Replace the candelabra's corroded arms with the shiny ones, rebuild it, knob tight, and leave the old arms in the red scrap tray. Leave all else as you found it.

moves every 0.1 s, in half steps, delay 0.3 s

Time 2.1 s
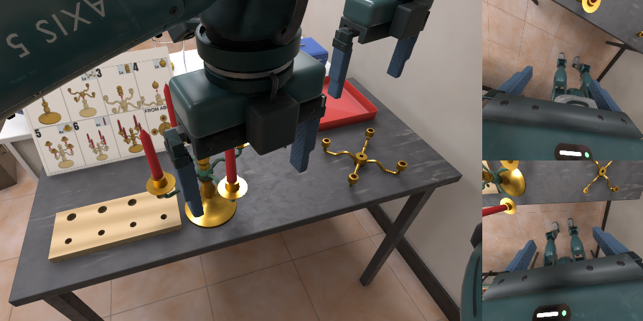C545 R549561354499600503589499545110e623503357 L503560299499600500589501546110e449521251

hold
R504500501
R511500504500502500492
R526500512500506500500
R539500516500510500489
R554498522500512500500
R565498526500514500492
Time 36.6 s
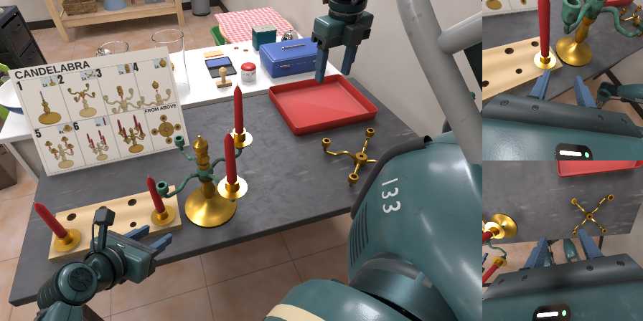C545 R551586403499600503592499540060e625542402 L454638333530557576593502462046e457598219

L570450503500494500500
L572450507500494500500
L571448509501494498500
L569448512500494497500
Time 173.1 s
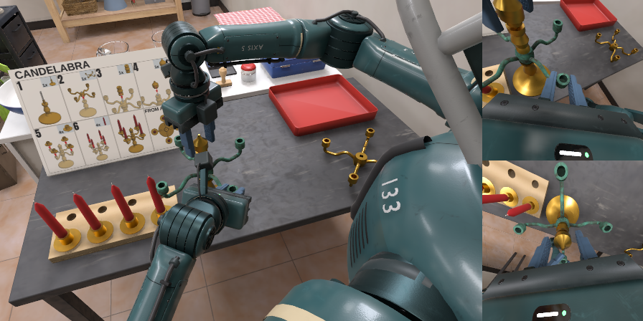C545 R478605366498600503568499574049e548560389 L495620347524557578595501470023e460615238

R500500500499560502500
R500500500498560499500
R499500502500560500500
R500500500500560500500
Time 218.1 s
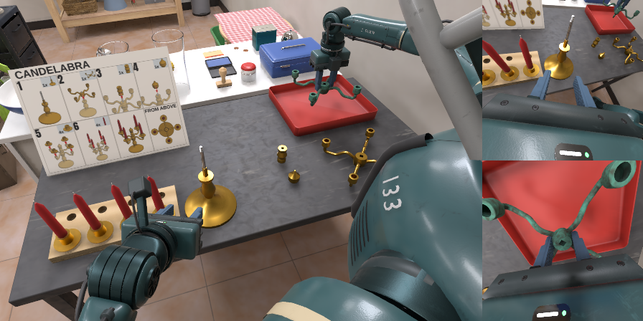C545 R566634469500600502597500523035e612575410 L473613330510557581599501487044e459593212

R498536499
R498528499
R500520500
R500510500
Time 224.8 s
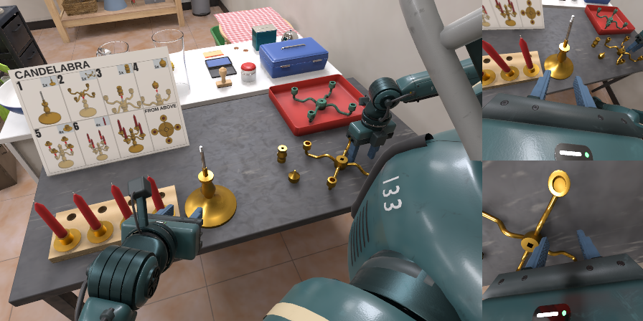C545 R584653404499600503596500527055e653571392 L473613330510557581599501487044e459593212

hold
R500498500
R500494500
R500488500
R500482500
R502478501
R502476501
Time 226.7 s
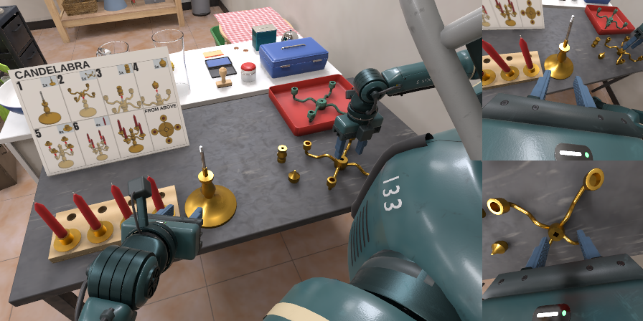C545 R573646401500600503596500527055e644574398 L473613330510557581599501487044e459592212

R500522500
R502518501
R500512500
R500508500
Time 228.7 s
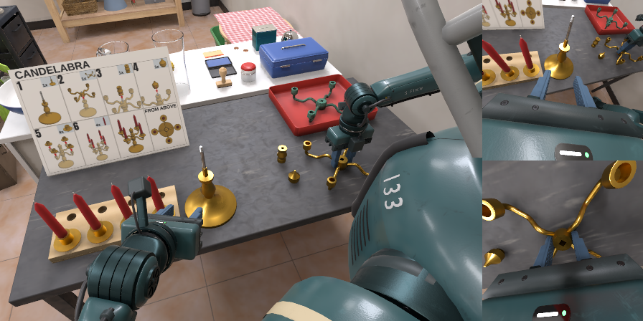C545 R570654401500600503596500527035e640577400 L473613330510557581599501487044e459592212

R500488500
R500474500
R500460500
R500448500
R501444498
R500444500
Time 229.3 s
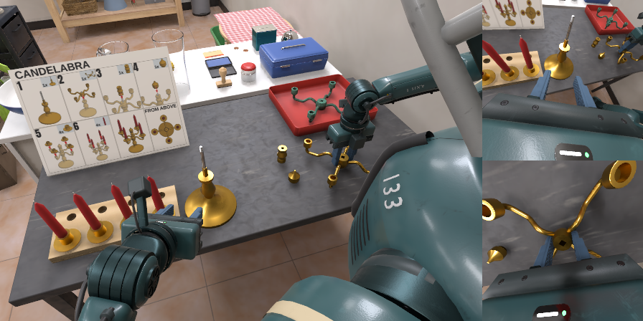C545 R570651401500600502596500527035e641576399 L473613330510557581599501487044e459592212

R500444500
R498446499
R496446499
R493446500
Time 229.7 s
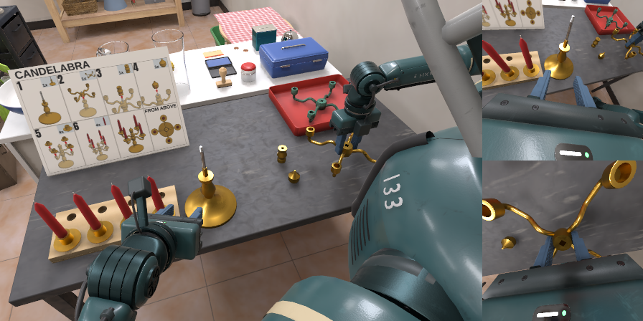C545 R570640401499600503596500527035e643573398 L473613330510557581599501487044e459592212

R490446497
R484448495
R478448493500502500500
R472450491500506500500
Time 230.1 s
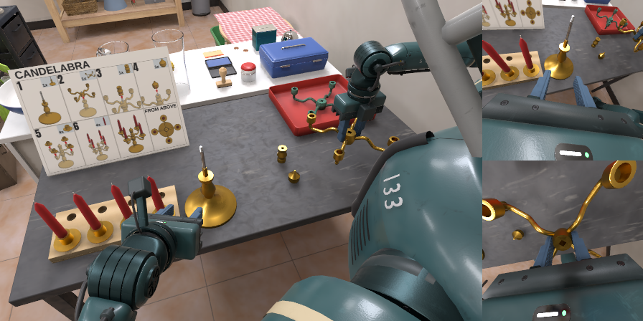C545 R569629400500600503596500527035e644571398 L473613330510557581599501487044e459592212

R467452490500506500500e463490522
R464456488500506500500
R461460485500506500500
R458462486500506500500
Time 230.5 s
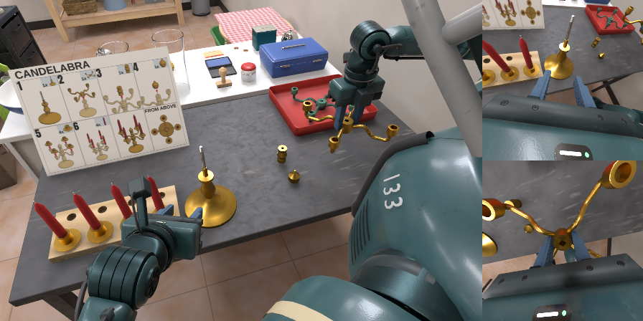C545 R564617399500600502597500524035e639571401 L473613330510557581599501487044e459592212

R457462487502506501500
R458462486502504501500
R460460487500504500500
R458460486500506500500e446480512
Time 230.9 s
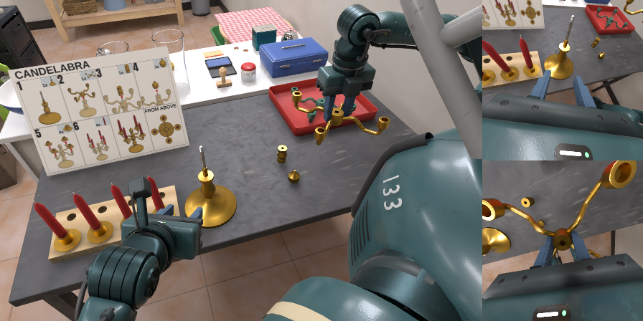C545 R555609396500600503598499520035e629569406 L473613330510557581599501487044e459592212

R455462486500506500500
R454466485500506500500
R454470485500506500500
R453476482502506501500e450474503
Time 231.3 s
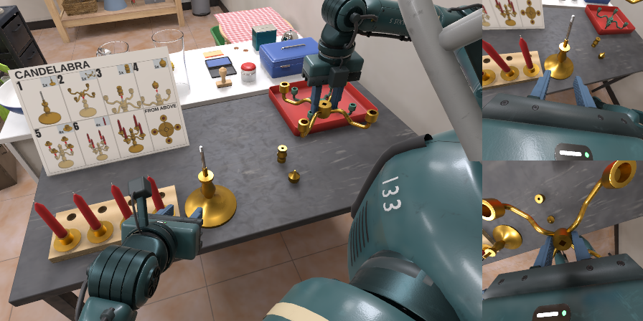C545 R546601393500600503599499515035e617566409 L473614330510557581599501487044e459593212

R453480482502506501500e457466500
R453482482500504500500
R452486481499504502500
R453490479499506502500
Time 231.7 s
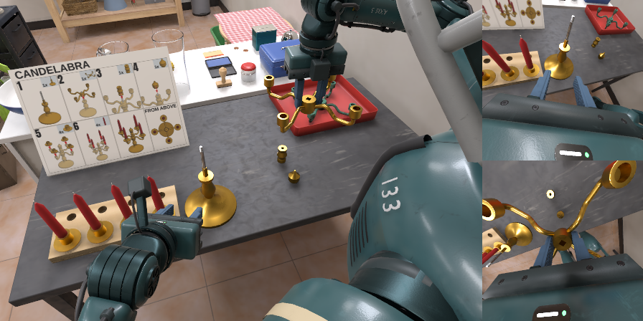C545 R535595389501600503599499511035e605561411 L473613330510557581599501487044e459593212

R453492479500506500500
R452496481500504500500
R450498480502504501500
R453498479502506501500
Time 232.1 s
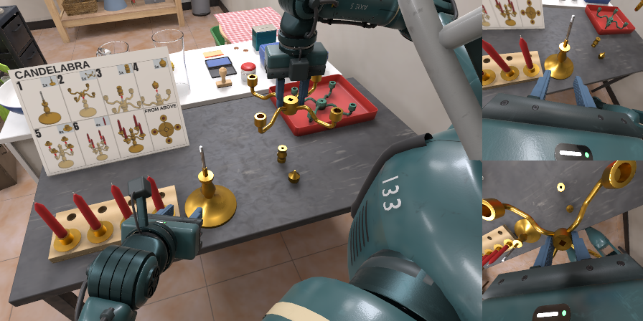C545 R525593385501600503600499507035e594558410 L473613330510557581599501487044e459593212

R453496479500506500500
R452496481500504500500
R450496480500504500500e455488483
R452496481499506502500
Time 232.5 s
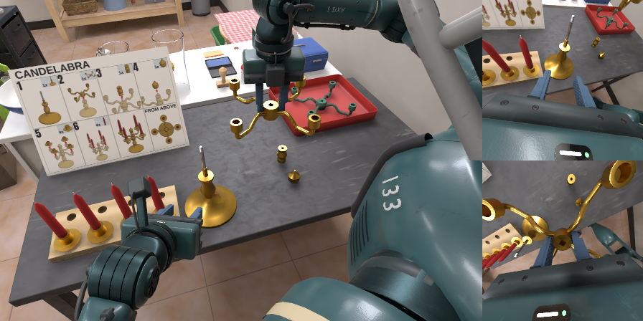C545 R514593380501600503600499502035e582556408 L473613330510557581599501487044e459593212

R453496479500506503500
R453496479502504501500
R452496481500504500500
R452496481500506500500
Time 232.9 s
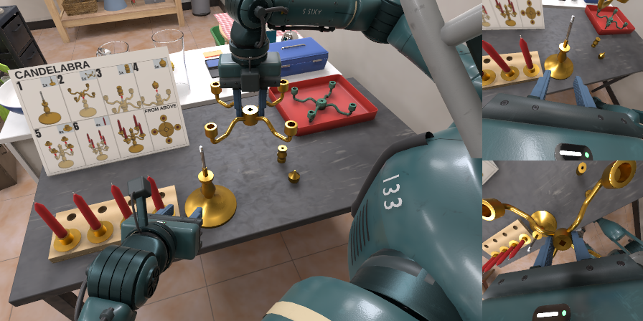C545 R503593376501600503600499498035e572555404 L473613330510557581599501487044e459592212

R452496481502506501500
R453496479502504501500
R453496479500504500500
R452496481499506502500
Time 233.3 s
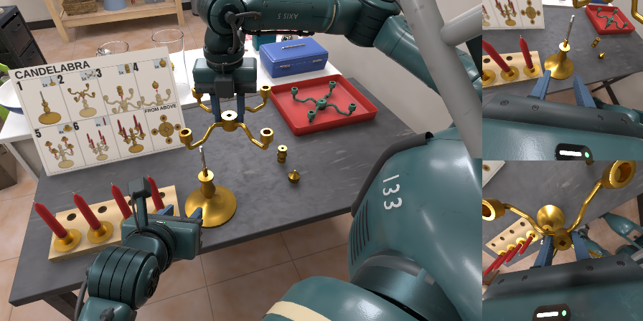C545 R493593372501600503600499494035e561554398 L473613330510557581599501487044e459592212

R453498482
R468506486502502501500
R483512492
R492516497500502500500
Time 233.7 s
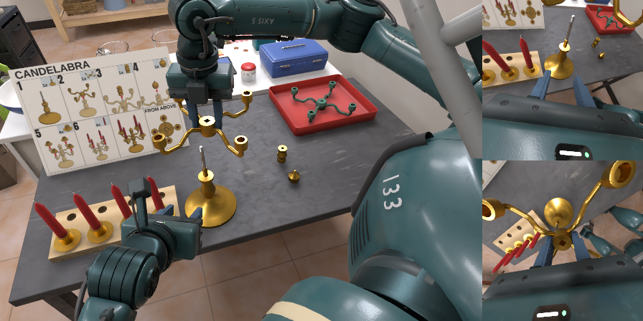C545 R482593367501600502600499491035e552553391 L473613330510557581599501487044e459592212

R498516499
R501514498
R502510501
R502506501
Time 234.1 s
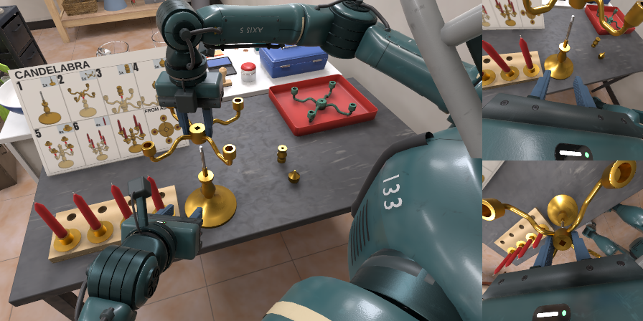C545 R478597366501600503599499489035e548554388 L473613330510557581599501487044e459592212

R500502500
hold
hold
hold
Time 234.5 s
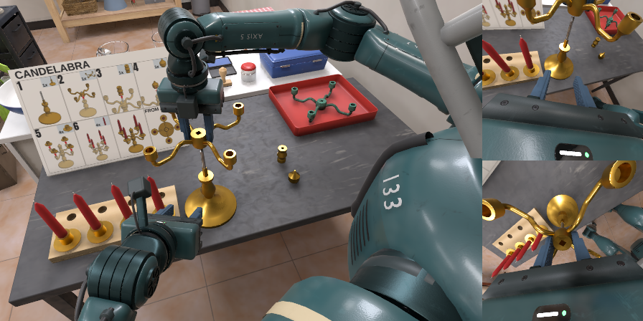C545 R478600366501600503599499489035e548556388 L473613330510557581599501487044e459592212

hold
R501498498
R501500498
R502504501
R502506501
R500506500
R500506500
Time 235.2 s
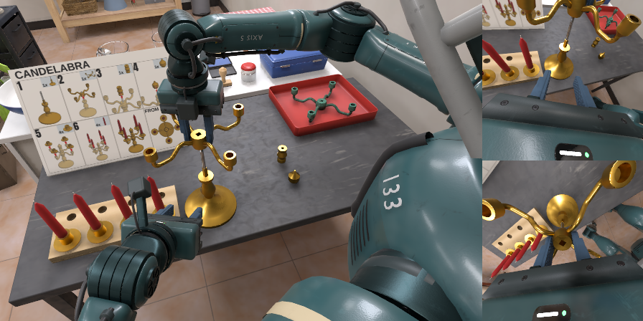C545 R478600365501600503599499489035e548556388 L473613330510557581599501487044e459592212

R501508498
R501508498
R501508498
R501506498
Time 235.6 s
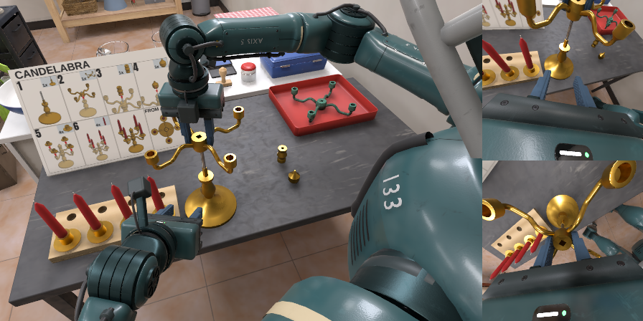C545 R478602366501600503599499489035e548557389 L473613330510557581599501487044e459592212

R500506500
R500508500
R500508500
R500508500
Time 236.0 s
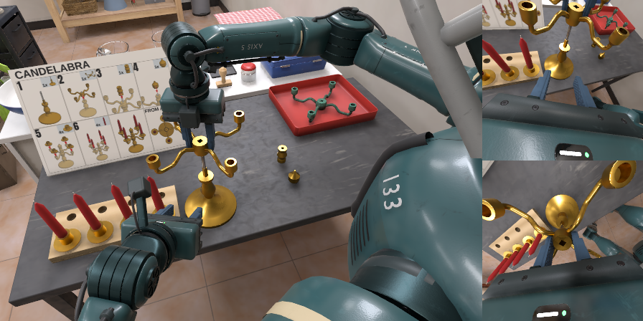C545 R479605366501600503599499489035e548559389 L473613330510557581599501487044e459592212

R500508500
R502508501
R501508498
R501508498
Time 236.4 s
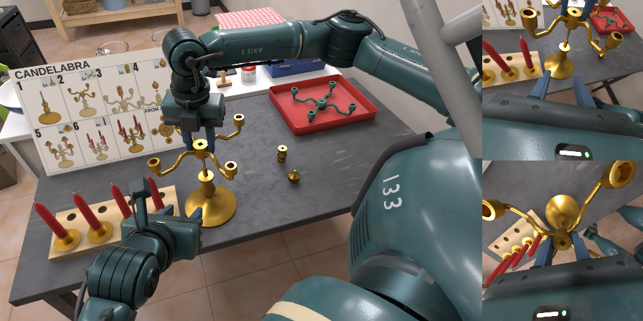C545 R478607366501600503599499489035e548560389 L473613330510557581599501487044e459592212

R500506500
R500506500
R500506500
R500508500
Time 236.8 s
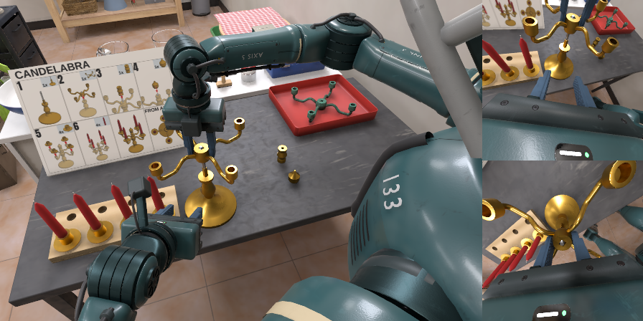C545 R479610366501600503599499489035e548561390 L473613330510557581599501487044e459592212

R500508500
R501508498
R501508498
R500508500
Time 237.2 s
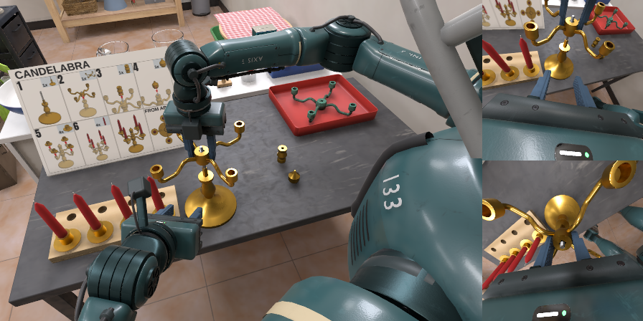C545 R478612366501600503599499489035e548563390 L473613330510557581599501487044e459592212

R500506500
R500506500
R501508498
R500508500
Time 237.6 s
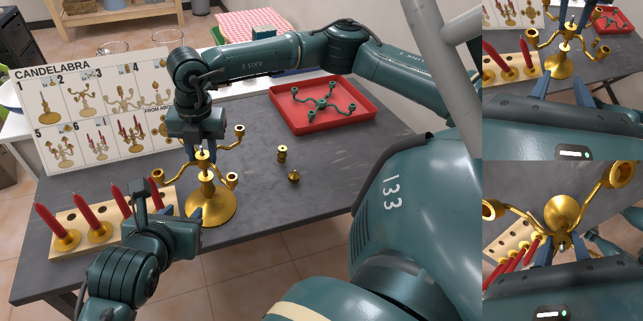C545 R479615366501600503599499489035e548564390 L473613330510557581599501487044e459592212

R500508500
R500508500
R501506498
R501506498
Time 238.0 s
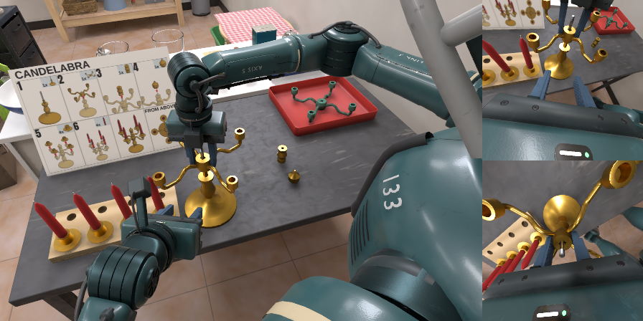C545 R478617366501600503599499489035e548565390 L473613330510557581599501487044e459592212

R500508500
R500508500
R500506500
R501506498
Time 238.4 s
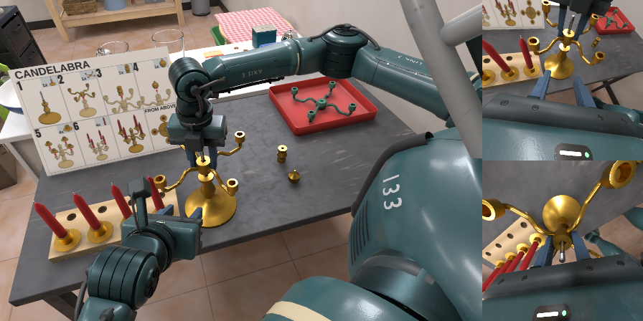C545 R479620366501600503599499489035e548566390 L473613330510557581599501487044e459592212

R501508498
R502508501
R502508501
R500506500
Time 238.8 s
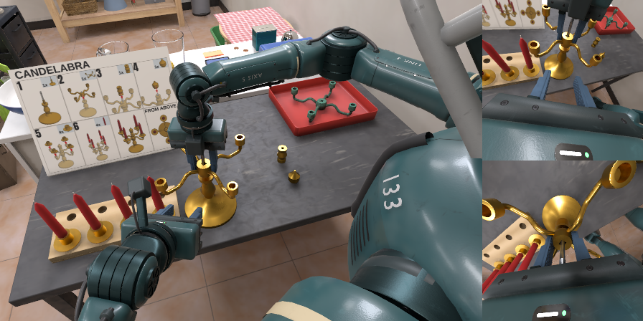C545 R478622366501600503599499489035e548568390 L473613330510557581599501487044e459592212

R500504500
R500504500
hold
R500496500
